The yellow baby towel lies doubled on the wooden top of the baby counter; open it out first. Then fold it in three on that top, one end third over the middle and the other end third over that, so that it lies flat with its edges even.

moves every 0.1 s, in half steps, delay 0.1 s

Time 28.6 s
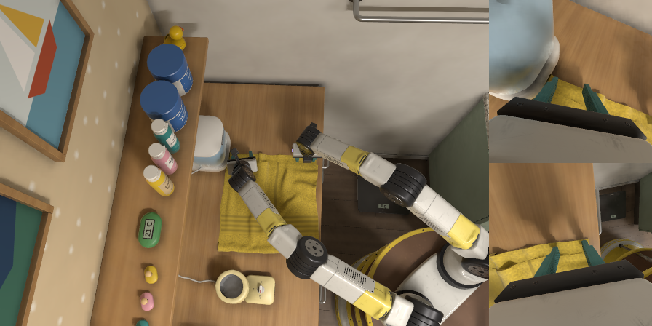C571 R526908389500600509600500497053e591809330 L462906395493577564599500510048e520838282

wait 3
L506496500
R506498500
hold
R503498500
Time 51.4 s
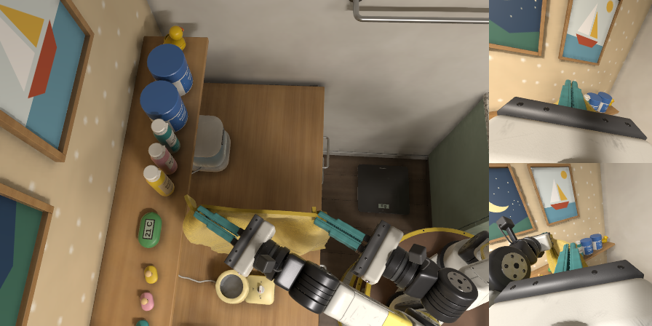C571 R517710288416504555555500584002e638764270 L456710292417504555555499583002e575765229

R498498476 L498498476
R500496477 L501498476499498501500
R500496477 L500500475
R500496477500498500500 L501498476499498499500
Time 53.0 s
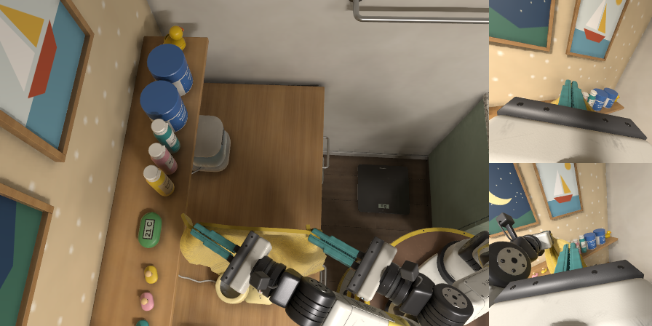C571 R514715282416509554554500584002e634766267 L454716286417509554555500584002e577764228

R509538539496506496500 L511536541496506496500
R509540537496506493500 L509538539496506496500
R511540538496506493500 L511542541497506494500
R512538539496506496500 L512542539497506494500
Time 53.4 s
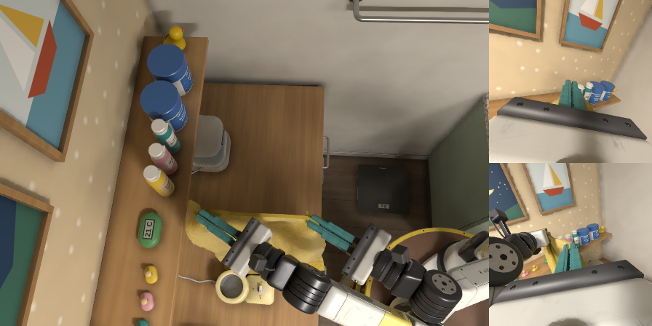C571 R514724290419514557558500582002e640764271 L455725295419514558558500581002e579764228

R512538539496504496500 L511540538496506496500
R512540539496504493500 L511538538496506496500
R511540541496506493500 L509538539496506496500
R509542542494506494500 L509538539496504496500
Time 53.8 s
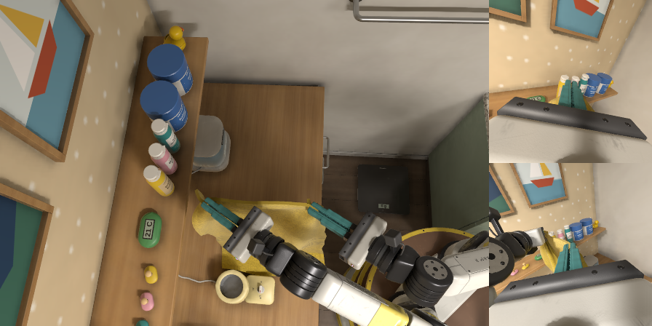C571 R516733299422519560561500579002e645762276 L456734304423518561562500579002e579763229

R509542542494504494500 L509538539496504496500
R509540542494504494500 L509538539497504494500
R508538541494504494500 L509536539499506496500
R508540538496506493500 L511538538497506497500
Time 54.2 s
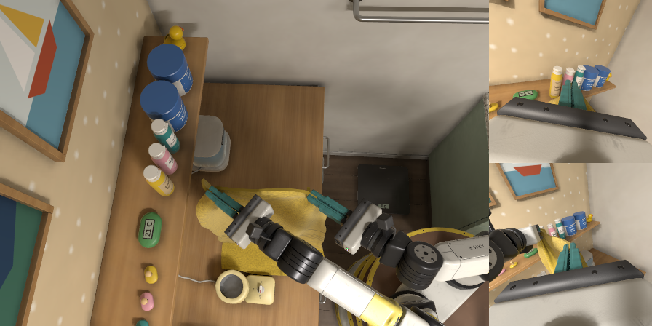C571 R517743309425525562564500577002e647762279 L457743313425523563564500577002e577764230

R509540539496506493500 L512538537496506496500
R509538539494506494500 L512538537496504496500
R511538538494504494500 L512540539496504496500
R509540537494504494500 L509540539496506496500
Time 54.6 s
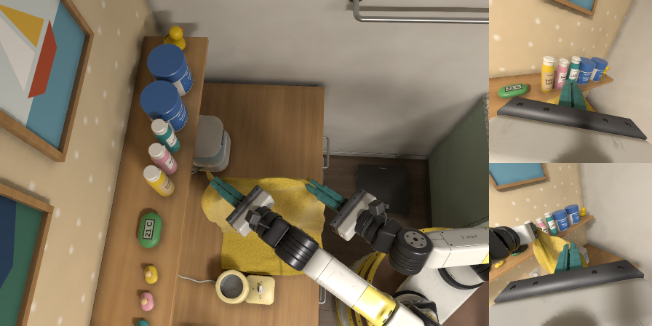C571 R517752318429530564567500574002e648761282 L458752322429527565567500574002e575764231

R509538537494506494500 L508538538496506496500
R508536538494506494500 L509538539497504497500
R509538539494506494500 L511536541497504497500
R512538539494506494500 L512536539496506496500
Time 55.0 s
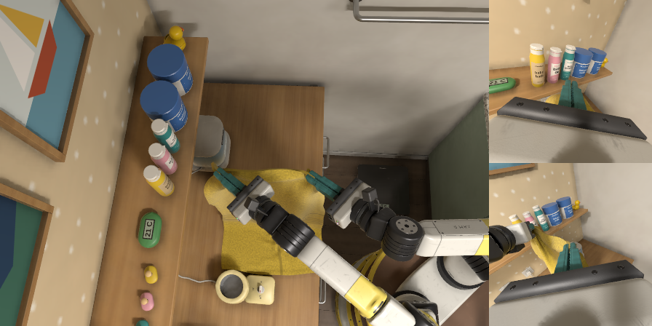C571 R518761326433536565570500572002e648761284 L459761331432531567570500571002e571766232

R512540539494506494500 L511540538496506496500
R512542539494506494500 L511540538497506497500
R514540541494506494500 L509540537497504497500
R512538539493504493500 L511536538496504496500e472512512
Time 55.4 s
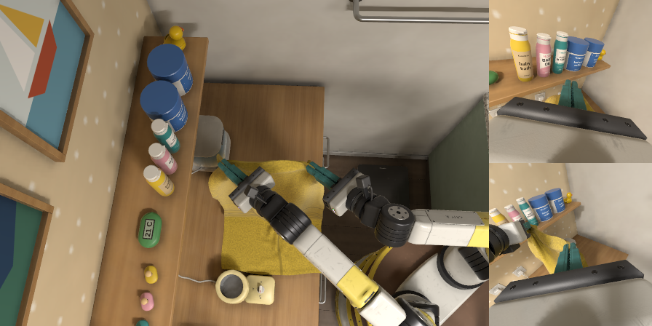C571 R519770336438542566573500568002e648761286 L460770340436535568573500569002e567767235

R512534537493504496500 L512534537496504496500
R509532531494506497500 L508532530497504497500
R509524522496504496500 L506524525499504499500
R507514513497502497500 L505516515
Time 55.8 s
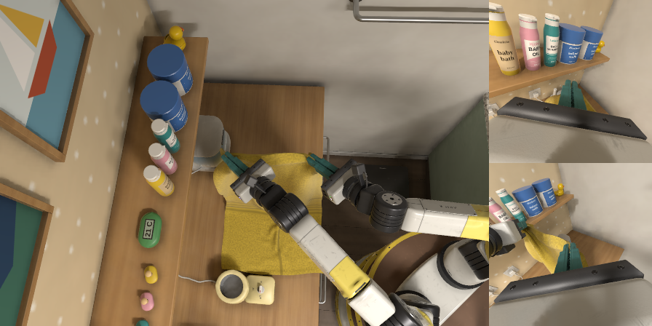C571 R521778344442547566575500566002e647761287 L462779348439539569575499566002e563769237

R509506508499502499500 L506508508
L506502503
L504500501499502499500
R503498500
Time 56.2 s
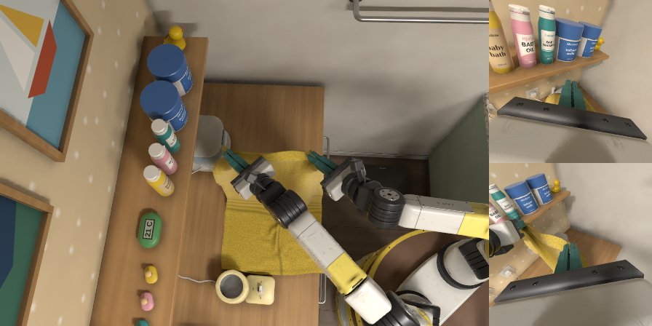C571 R522781346444549566576500565002e646762288 L462781350439539569575500566002e562770238

hold
hold
R504498499
hold
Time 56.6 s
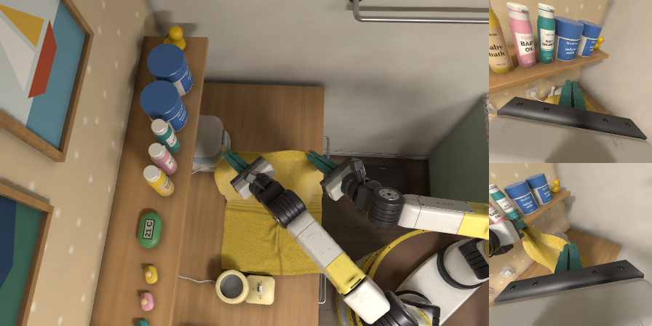C571 R521781346444549567576500565002e646762287 L462782351440540570576499565002e561770238

hold
hold
hold
hold
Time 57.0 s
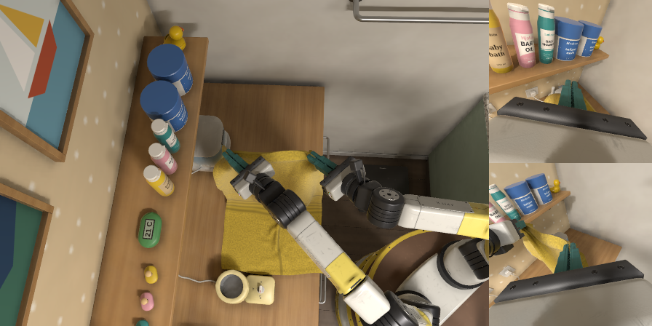C571 R521781346444549566576500565002e646762287 L462782351440540570576499565002e561770238

hold
hold
hold
hold
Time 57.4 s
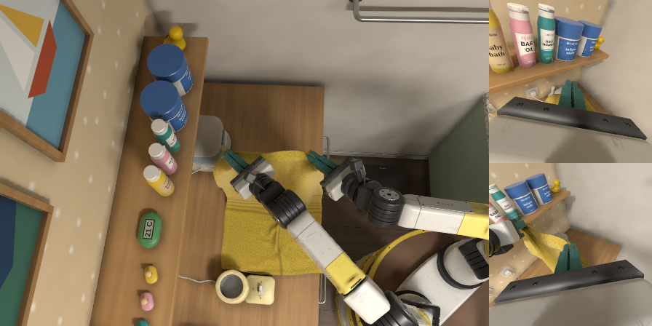C571 R521781346444549566576500565002e646762287 L462782351440540570576499565002e561770238

hold
hold
hold
hold
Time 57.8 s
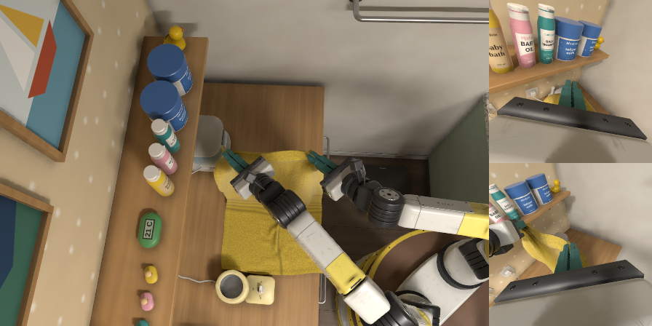C571 R521781346444549566576500565002e646762287 L462782351440540570576499565002e561770238

hold
hold
hold
hold
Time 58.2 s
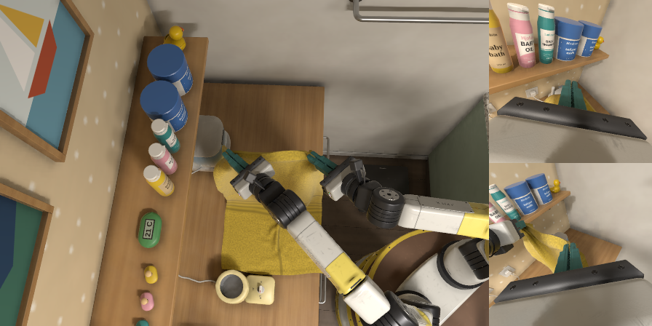C571 R521781346444549566576500565002e646762287 L462782351440540570576499565002e561770238

hold
hold
hold
hold
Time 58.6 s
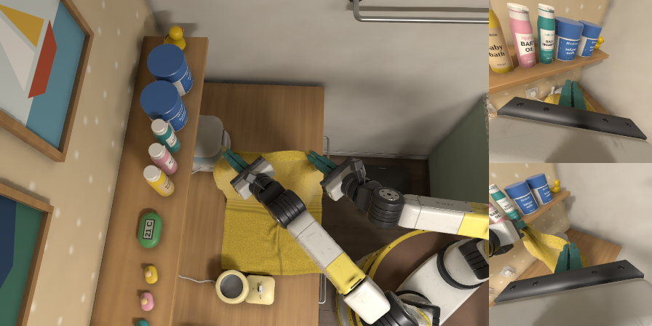C571 R521781346444549566576500565002e646762287 L462782351440540570576499565002e561770238

hold
hold
R506502503 L504500501
R504506507499502499500 L504504504
R504510513 L504508510
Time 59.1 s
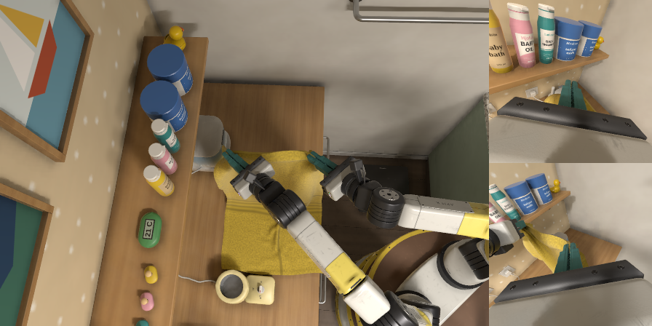C571 R521781346444549567576500565002e646762288 L462782351440540570576499565002e561770238

R505514515497502497500 L506512514497502500500
R507518521496502499500 L507518521496502499500
R508524527496502499500 L508524527497502497500
R508530532496504496500 L508530532497504497500
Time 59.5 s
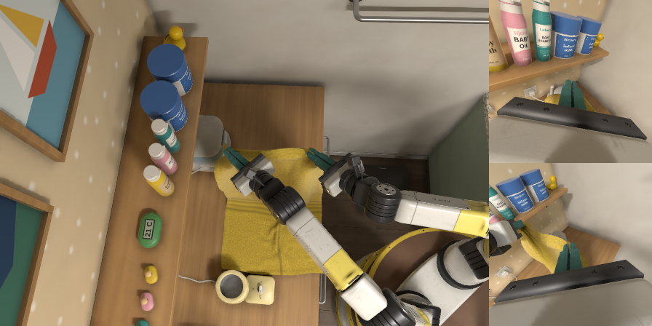C571 R522784350445551566577500564002e645762288 L462785354441541570576500565002e559771240

R506534537494504494500 L508534535497504497500
R506538537493504496500 L509538537497504497500
R509540539493504496500e479504502 L511542541496504499500
R511540541494504494500 L511542541496502499500
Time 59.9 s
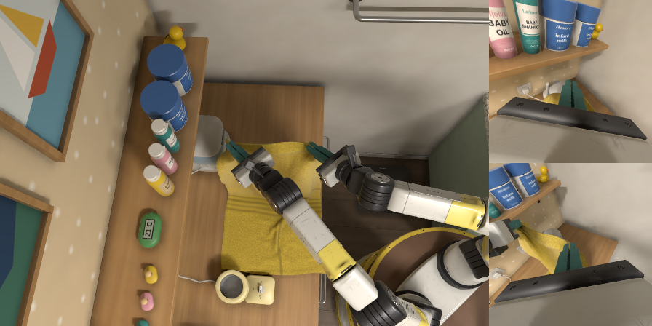C571 R522792358449556565579500561002e642763290 L463793362444544570578500563002e556773245

R509540539494504494500 L509540539497502497500
R509540542494504497500 L508538541497504497500
R508540541494504497500 L505538541
R509540539496504496500 L506538542499502499500
